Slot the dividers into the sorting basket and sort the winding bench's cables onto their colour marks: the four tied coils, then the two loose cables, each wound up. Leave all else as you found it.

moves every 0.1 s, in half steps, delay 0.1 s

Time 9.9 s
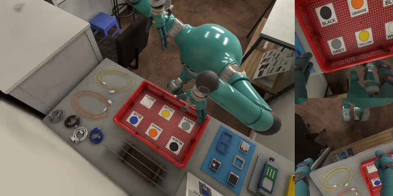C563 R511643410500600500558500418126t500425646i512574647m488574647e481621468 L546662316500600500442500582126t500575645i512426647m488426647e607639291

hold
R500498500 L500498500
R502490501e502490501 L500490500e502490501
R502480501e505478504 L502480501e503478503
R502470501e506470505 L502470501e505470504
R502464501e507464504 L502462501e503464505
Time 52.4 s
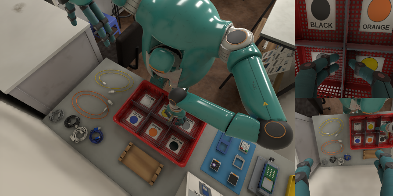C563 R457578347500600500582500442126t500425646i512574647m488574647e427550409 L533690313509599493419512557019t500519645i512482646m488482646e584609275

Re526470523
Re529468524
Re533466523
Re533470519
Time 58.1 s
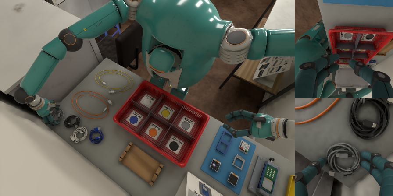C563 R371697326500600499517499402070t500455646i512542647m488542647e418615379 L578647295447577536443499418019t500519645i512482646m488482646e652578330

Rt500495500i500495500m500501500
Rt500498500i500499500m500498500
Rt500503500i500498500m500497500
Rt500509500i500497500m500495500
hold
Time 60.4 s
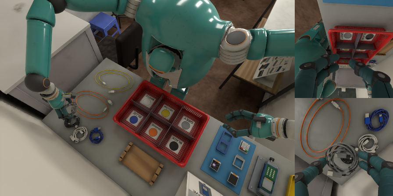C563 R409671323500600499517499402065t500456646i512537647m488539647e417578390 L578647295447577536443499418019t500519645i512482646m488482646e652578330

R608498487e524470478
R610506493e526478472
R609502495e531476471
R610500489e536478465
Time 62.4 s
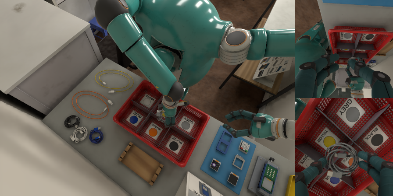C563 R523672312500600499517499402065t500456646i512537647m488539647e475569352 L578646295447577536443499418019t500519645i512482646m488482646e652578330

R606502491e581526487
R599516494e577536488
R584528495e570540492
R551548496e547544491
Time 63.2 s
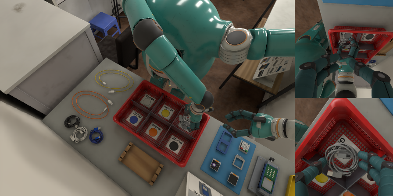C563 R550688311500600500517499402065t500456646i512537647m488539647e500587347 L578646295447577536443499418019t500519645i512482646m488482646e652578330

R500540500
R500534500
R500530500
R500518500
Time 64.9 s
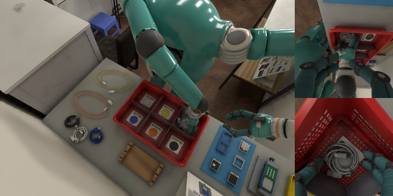C563 R550697310500600499517499402084t500448645i512550647m488549647e501593346 L578646295447577536443499418019t500519645i512482646m488482646e652578330

Rt500501500i500502500
Rt500505500m500499500
Rt500511500i500494500m500493500
Rt500519499i500487500m500486500
Rt500526497i500481499m500481499
R500486500t500514499i500488500m500489500
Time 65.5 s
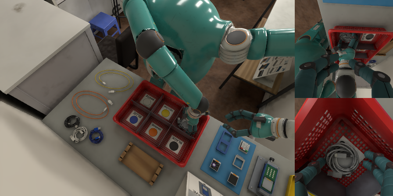C563 R550697311500600499517499402075t500455645i512548647m488546647e501593346 L578646295447577536443499418019t500519645i512482646m488482646e652578330

R500458500t500512498i500491499m500488499e496464505
R497430500t500507500i500496500m500491500e491444509
R496414501t500500501i500502500m500497500e484438512
R480416502t500499500i500503500m500498500e468440510
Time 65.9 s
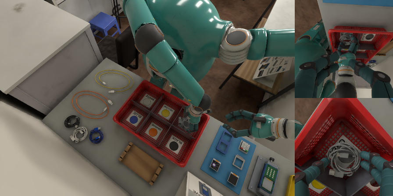C563 R550688310500600499517499402065t500460645i512542647m488543647e500586347 L578646295447577536443499418019t500519645i512482646m488482646e652578330

R452428502500502500500e449442511
R422450501502506499500e432450511
R399474503500508500500e423460512
R390492507501508502500i500499500e418472511
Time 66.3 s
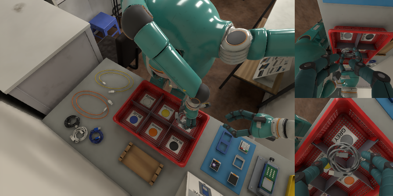C563 R540673311501600499516498401068t500458646i512544647m488543647e490574350 L578646295447577536443499418019t500519645i512482646m488482646e652578330

R387498506503506500500e418478516
R387500503502506499500
R386498502500508500500
R389502505501508502500
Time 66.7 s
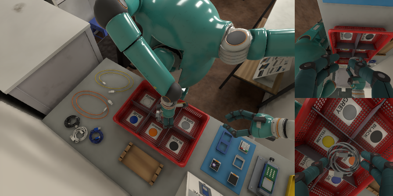C563 R516672312501600499510499401068t500458645i512543647m488543647e472568353 L578646295447577536443499418019t500519645i512482646m488482646e652578330

R386500505501506502500e426490527
R387498503501506502500e431492531
R389498502500508500500e431500534
R389498502500508500500e433502537
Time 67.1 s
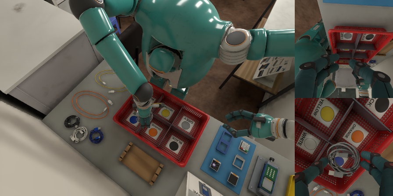C563 R491672313501600499505499400068t500458645i512543647m488543647e455567359 L578647295447577536443500418019t500519645i512482646m488482646e652578330

R389502505501506502500
R389502505501506502500
R389498505498508501500
R387498506500508500500e446510541
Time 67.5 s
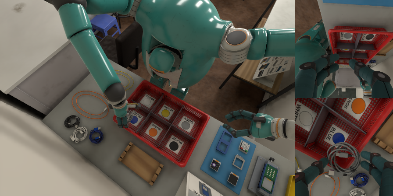C563 R468672314500600499500499400068t500458645i512543647m488543647e440568367 L578647295447577536443499418019t500519645i512482646m488482646e652578330

R386496509501508502500e452510539
R386498509501508502500e453514541
R386500509500506500500e456520538
R387500506500506500500e463522534
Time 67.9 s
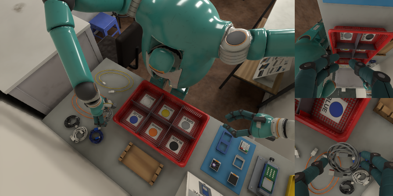C563 R443671316500600499494499400068t500458645i512543647m488543647e429571376 L578646295447577536443499418019t500519645i512482646m488482646e652578330

R386498505500508500500e468526527
R389498502498508501500e472528522
R389496502500508503500e475530517
R390504504501506502500e480538507
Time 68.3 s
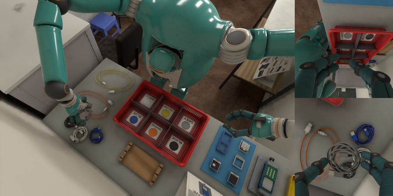C563 R418671317501600499489499401068t500458645i512543647m488543647e421577383 L578646295447577536443499418019t500519645i512482646m488482646e652578330

R389514502500506500500e483546500
R409538503498506501500e488552489
R441572503
R471578501500502503500
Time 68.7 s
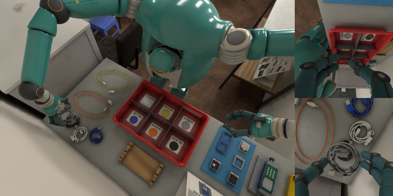C563 R394677318500600499483499401068t500458645i512543647m488543647e417590382 L578647295447577536443499418019t500519645i512482646m488482646e652578330

R490568500
R499542498
R500520500500500500500
hold
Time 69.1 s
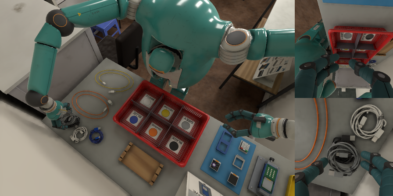C563 R392689318500600499483499401068t500458645i512543647m488543647e417597380 L578646295447577536443499418019t500519645i512482646m488482646e652578330

Rt500491500i500506500m500507500
Rm500507500
Rt500491500i500506500m500507500
hold
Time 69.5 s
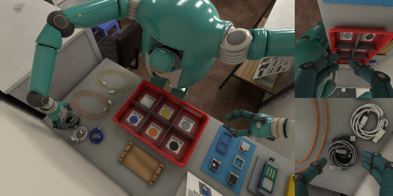C563 R392689318500600499483499401076t500453646i512547647m488546647e417598380 L578646295447577536443499418019t500519645i512482646m488482646e652578330

Rm500502500
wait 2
R500502497
R500504497
R500500500
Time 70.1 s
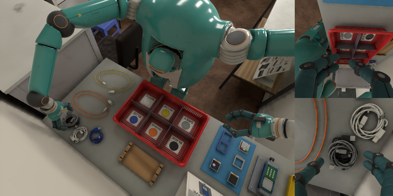C563 R392689317500600499483499401083t500449645i512549647m488550647e417598380 L578646295447577536443499418019t500519645i512482646m488482646e652578330

hold
hold
hold
hold
R500502500
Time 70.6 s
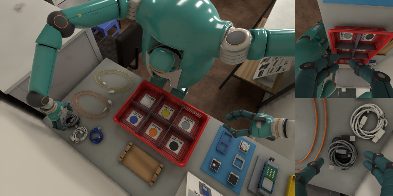C563 R392689317500600499483499401083t500449645i512549647m488550647e417598380 L578646295447577536443499418019t500519645i512482646m488482646e652578330

R502504499
R502504499
hold
hold
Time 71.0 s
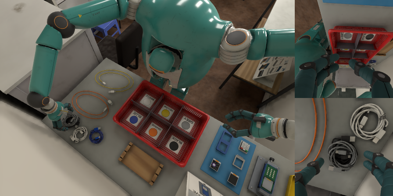C563 R392690317500600499483499401083t500449645i512549647m488550647e417598380 L578646295447577536443499418019t500519645i512482646m488482646e652578330

hold
hold
R500502500
hold
hold
R500500500
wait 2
R496518505
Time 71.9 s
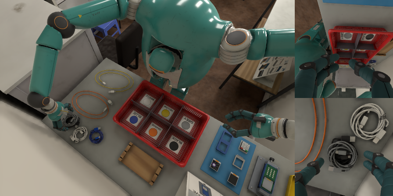C563 R392690317500600499483499401083t500449645i512549647m488550647e417598380 L578646295447577536443499418019t500519645i512482646m488482646e652578330

R491534509
R493538505
R497528500
R500516500
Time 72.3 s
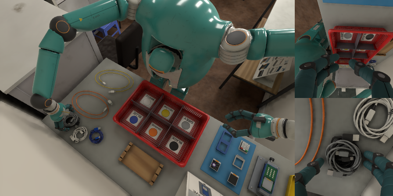C563 R391696318500600499483499401083t500449645i512549647m488550647e417602380 L578646295447577536443499418019t500519645i512482646m488482646e652578330

hold
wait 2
Rt500509500i500492500m500492500
Rt500513500i500488500m500488500
R500502500i500488500
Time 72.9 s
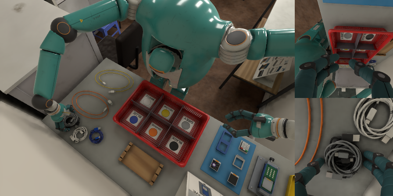C563 R391697318500600499483499401079t500451645i512547647m488548647e417604379 L578647295447577536443499418019t500519645i512482646m488482646e652578330

Ri500488500m500488500
Rt500496500i500499500m500501500
Rt500499500i500496500m500501500
Rt500504500i500495500m500499500
Rt500508500m500498500
